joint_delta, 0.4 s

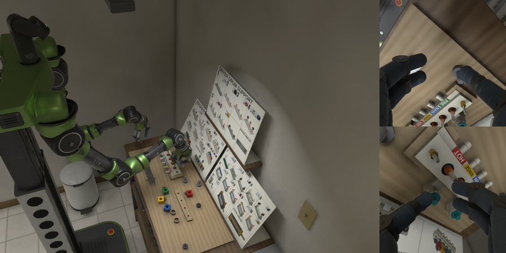R joints -21 22 77 -15 -75 -119, 607 -4 102, -8 32 -94, -81 54 25, 23, tips 0 -21 146, 12 19 147, -12 19 146. L joints -5 -8 117 -25 -77 -142, 459 235 124, 0 -1 -100, 82 57 0, 39, tips 0 29 146, 12 -27 146, -12 -27 146. Torso joints 759. Base. Camera 172 -1090 1353, 31 70 -65, 92 -38 4

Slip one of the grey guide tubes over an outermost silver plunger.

R528503477394501409501t500500500i500500500m500500500 L500500500500500500501t500500500i500500500m500500500 B500500500
